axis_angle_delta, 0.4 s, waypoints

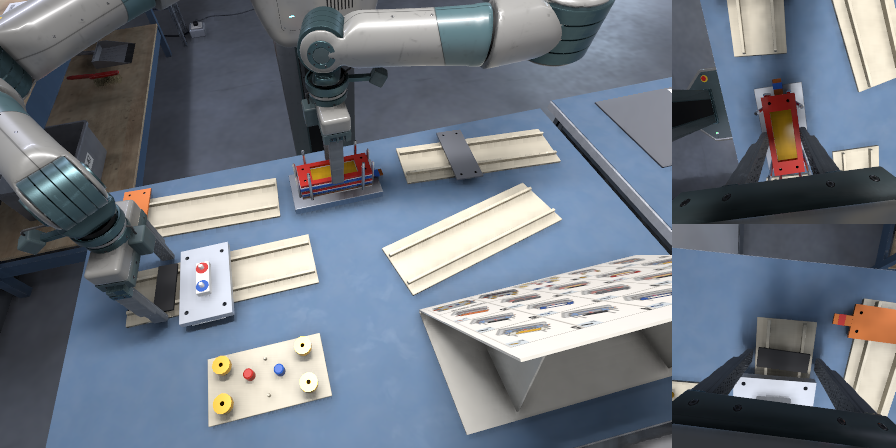R 615 -402 30, 0 0 -100, -100 4 0, 112. L 446 -47 73, 0 0 -100, 100 2 0, 57. Base. Camera 954 -119 603, -56 7 -82, 20 98 -5

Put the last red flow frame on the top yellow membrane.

right position: 0.1 0.0 0.1; rotation: 0.11 0.16 0.98 0.6; gripper: 8.7
left position: 0.0 0.2 0.0; rotation: -0.96 -0.24 0.16 0.4; gripper: 7.0
base: 0.1 0.0 0.0
